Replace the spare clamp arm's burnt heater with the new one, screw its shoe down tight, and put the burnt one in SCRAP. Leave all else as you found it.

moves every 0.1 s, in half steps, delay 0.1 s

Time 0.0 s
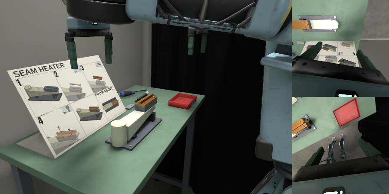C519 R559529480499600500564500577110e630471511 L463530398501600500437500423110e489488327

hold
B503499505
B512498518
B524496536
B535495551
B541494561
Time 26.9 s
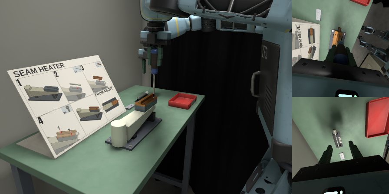C519 R506562523500600500589500455052e581493518 L511539453500600501595501468029e518484376

L502508500500384498500
L502508500502384500500
L502508502502384500500
L502508502502384498500e504488502
L502508502500384498500
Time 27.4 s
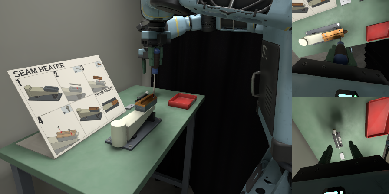C519 R506562523500600500589500455052e581493518 L512539453500600500574500568029e518482376

L502508504500384500500
L500508504500384500500
L500508502502384500500
L498508502502384500500
L498508502502384500500
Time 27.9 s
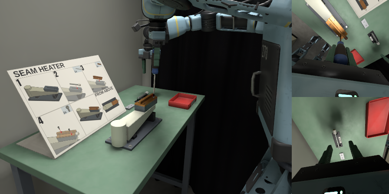C519 R506562523500600500589500455052e581493517 L512539454500600500476500597029e520478377

L498506502500390500500
L498498500500432500500
L498492500500482500500
L500488498500540500500
L502490498498588500500
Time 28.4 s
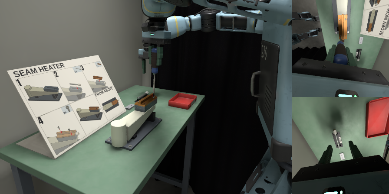C519 R506562523500600500589500455052e581493518 L512538454500600500428500570029e521476377

L502498498498608500500
L500502500500610500500
L500500498500612500500
L500500498500614502500
L500500498500612502500
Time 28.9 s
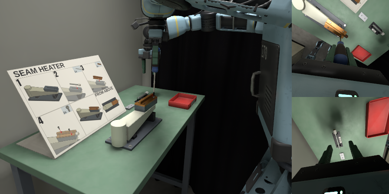C519 R506562523500600500589500455052e581493518 L512537453500600500521500598029e520479377

L498502498498610500500
L498500498498612500500
L498500500498612500500
L498500500498612500500
L498502500500612500500
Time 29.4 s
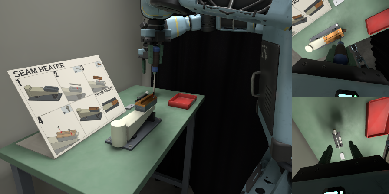C519 R506562523500600500589500455052e581493518 L511537453500600500595500530029e519481376

L498500500500612500500
L498500500500612502500
L498500500498612502500
L498500500498610500500
L500500502498612500500
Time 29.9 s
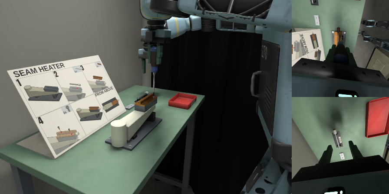C519 R506562523500600500589500455052e581493517 L511537453500600500573500432029e518484376

L498500502498612500500
L500500502498612500500
L500500502500612500500
L502500502500612500500
L500500502498606502500
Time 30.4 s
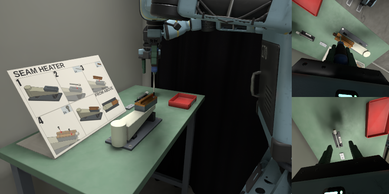C519 R506562523500600500589500455052e581493517 L511537453500600501477501403029e518486377

L500502502498574502500
L500506502500538500500
L500512500
L500514500500504500500
hold
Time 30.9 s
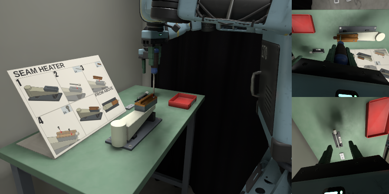C519 R506562523500600500589500455052e581493517 L511539454500600501436500424029e518487377

L500506500
hold
hold
L500506498500452500500
L500506498500404500500e498492498
L498506498500386498500
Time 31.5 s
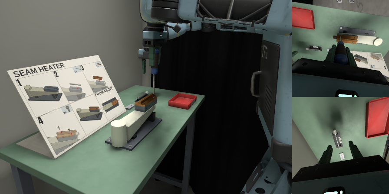C519 R506562523500600500589500455052e581493517 L511539454500600500455500411029e518488377

L500508498500386498500
L500508496502384500500
L502508496502384500500
L500508498502384498500
L500508500500382498500
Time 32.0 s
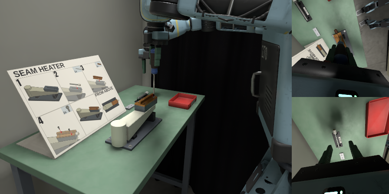C519 R506562523500600500589500455052e581493518 L511539453499600501556501417029e518485376

L502508500500384498500
L502508500502384500500
L502508498502384500500
L502508500502384498500e502490498
L502508500502384498500
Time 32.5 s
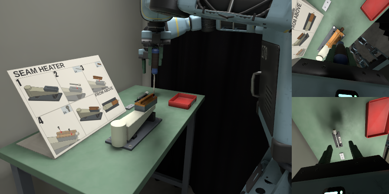C519 R506562523500600500589500455052e581493518 L511539453500600500600500510029e518484376

L502508502500384500500
L502508502500384500500
L500508502502384500500
L500508502502384500500
L500508502502384498500
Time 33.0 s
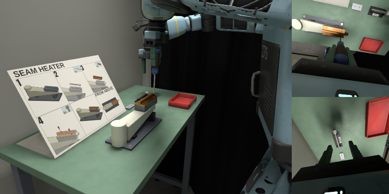C519 R506562523500600500589500455052e581493518 L512539453500600500539500592029e519481376

L500508502500384500500
L500508502500382500500
L498508502500384500500
L498506502500392498500
L498498500500432500500
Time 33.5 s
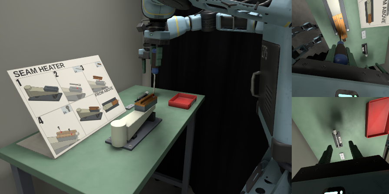C519 R506562523500600500589500455052e581493518 L512539454500600500438500579029e520478377

L500492500500482500500
L500488498500542500500
L500490498498588500500
L500498498498606500500
L502502498500610500500
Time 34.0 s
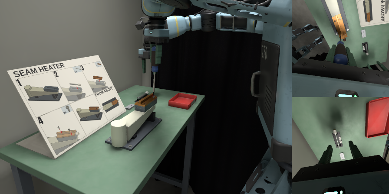C519 R506562523500600500589500455052e581493518 L512537454500600500459500591029e520477377

L500500498500612502500
L500500498500612502500
L500500498498614500500
L498502498498612500500
L498500500498612500500
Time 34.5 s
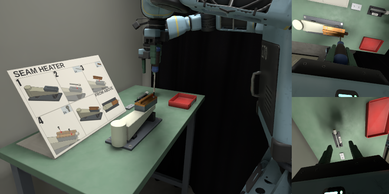C519 R506562523500600500589500455052e581493518 L512537453500600500559500581029e519481376

L498500498500612500500
L498500500500612500500
L498500500500612502500
L498500500498612502500
L498500500498612500500
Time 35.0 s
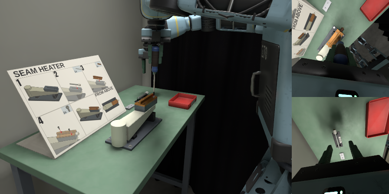C519 R506562523500600500589500455052e581493518 L511537453499600501599501489029e518483376

L498500502498614500500
L498502502498614500500
L500502500498612500500
L500500502500612500500
L500498502500612500500
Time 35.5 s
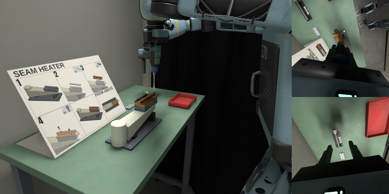C519 R506562523500600500589500455052e581493518 L511537453500600500539500408029e518485376

L500500502498612502500
L500500502498612502500
L500500502498606500500
L500502502500574500500
L502506500500536500500
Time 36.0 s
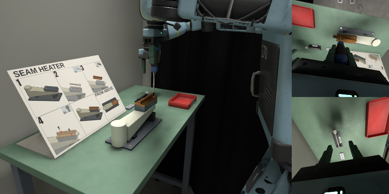C519 R506562523500600500589500455052e581493518 L511537454500600500444500417029e518487377

L500510500500514500500
L500514500
L500510500
hold
hold
L498506500500452500500
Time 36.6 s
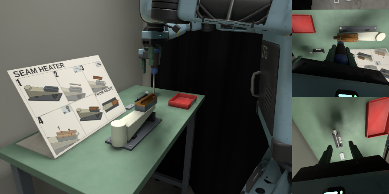C519 R506562523500600500589500455052e581493517 L511539454500600501435500424029e518488377

L498506498500404498500e500492500
L498508498500386498500
L500508498500386500500
L502508498500384500500
L502508498502384500500
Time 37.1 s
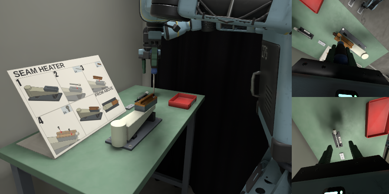C519 R506562523500600500589500455052e581493518 L511539453500600500507500400029e518486377

L500508498502384498500
L500508498502384498500
L502508498502384498500
L502508500500384500500
L502508500500384498500
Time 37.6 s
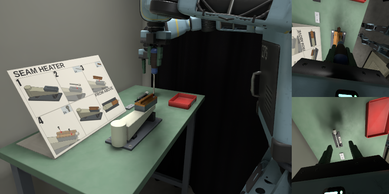C519 R506562523500600500589500455052e581493518 L511539453500600500591501458029e518485376

L502508500502384498500
L502508500502386500500
L502508502502384500500
L502508502502384500500
L500508502502384498500e504488502
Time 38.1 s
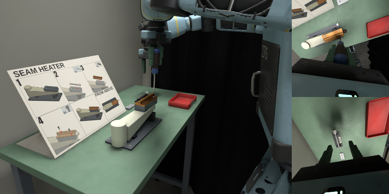C519 R506562523500600500589500455052e581493518 L512539453500600500580500560029e518483376

L500508502502384498500e504488502
L500508504500384500500
L500508504500386500500
L498508502502384500500
L498508502502384500500
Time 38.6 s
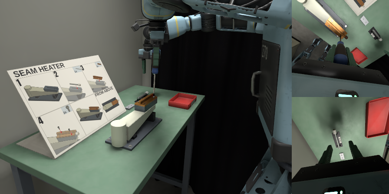C519 R506562523500600500589500455052e581493517 L512539454500600500487500599029e520480377

L498506502502392500500
L498500500500430500500
L498492500500480500500
L500488498498542500500
L500490498498588502500
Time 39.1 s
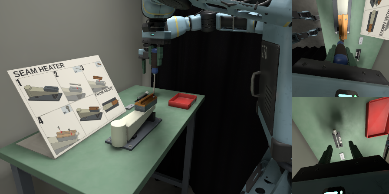C519 R506562523500600500589500455052e581493518 L512538454500600500425500566029e520478377

L502498498500608500500
L500500498500610500500
L500500498498612500500
L500500498498612502500
L500502500500612500500
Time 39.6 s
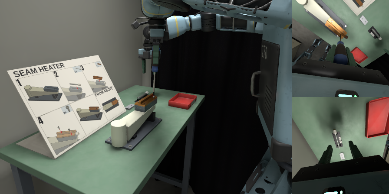C519 R506562523500600500589500455052e581493517 L512537453500600500510500599029e519480376

L498500498500612500500
L498500498498612500500
L498500498498612502500
L498502500500612500500
L498500500500612500500
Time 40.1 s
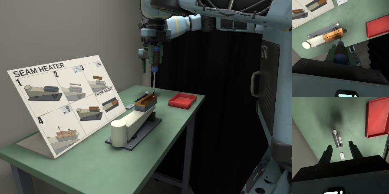C519 R506562523500600500589500455052e581493517 L512537453500600500591500540029e518482376

L498500500498612500500
L498500500498612502500
L498502502500612500500
L498500502498612500500
L498500502498612502500
